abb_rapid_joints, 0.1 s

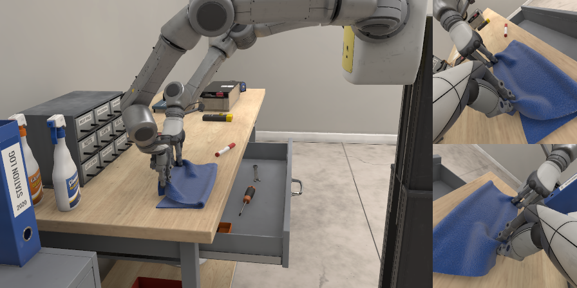R joints 81 19 -126 56 2 31 80, 657 54 203, 0 0 -100, -2 100 0, 0, tips 17 40 135, 28 56 136, 5 55 136, -11 47 60. L joints 90 33 -144 61 -155 -45 -120, 650 223 206, 0 0 -100, -2 100 0, 0, tips 17 -39 135, 29 -52 135, 6 -54 136, -12 -46 60. Torso joints 923. Camera 282 1288 688, 18 -93 -32, -98 -18 -3
T_ROB_R: MoveAbsJ [81.5,19.0,-126.4,56.4,1.9,30.6,79.6], vmax, fine, tool0;
T_ROB_R: g_MoveTo 0.0;
T_ROB_R: Set_thumb [16.7,40.3,135.4];
T_ROB_R: Set_index [28.0,56.1,135.9];
T_ROB_R: Set_middle [5.4,55.0,136.3];
T_ROB_R: Set_ring [-10.9,47.0,60.2];
T_ROB_L: MoveAbsJ [90.4,32.6,-144.3,60.7,-155.1,-44.8,-120.0], vmax, fine, tool0;
T_ROB_L: g_MoveTo 0.0;
T_ROB_L: Set_thumb [16.6,-39.3,135.5];
T_ROB_L: Set_index [29.0,-52.3,135.1];
T_ROB_L: Set_middle [5.7,-54.0,135.6];
T_ROB_L: Set_ring [-11.5,-46.4,60.1];
Set_torso [923.0];

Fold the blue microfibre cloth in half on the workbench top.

T_ROB_R: MoveAbsJ [79.1,16.7,-127.0,50.1,2.9,33.4,78.2], vmax, fine, tool0;
T_ROB_R: Set_thumb [20.7,72.5,120.8];
T_ROB_R: Set_index [22.0,41.1,129.2];
T_ROB_R: Set_middle [5.4,39.7,127.6];
T_ROB_R: Set_ring [-10.9,46.5,60.2];
T_ROB_L: MoveAbsJ [87.9,30.8,-143.6,55.6,-155.9,-46.4,-119.0], vmax, fine, tool0;
T_ROB_L: Set_thumb [20.5,-72.8,121.3];
T_ROB_L: Set_index [21.7,-38.7,129.1];
T_ROB_L: Set_middle [5.0,-39.4,127.6];
T_ROB_L: Set_ring [-11.5,-46.2,60.3];
